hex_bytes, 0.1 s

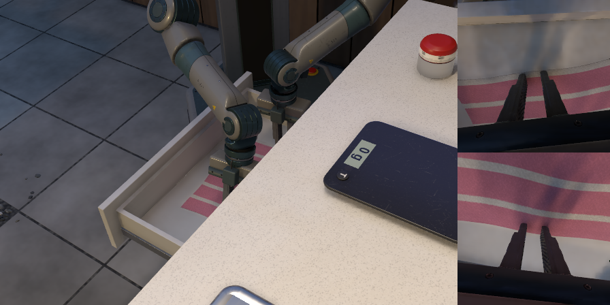R -85 1060 891, -15 95 -26, 87 0 -50, 25. L 53 1061 1133, 0 100 0, 87 0 -50, 25. Camera 1076, -6 68 73, 100 9 0

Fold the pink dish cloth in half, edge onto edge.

800800800800800800CE9800800800800800800CE2
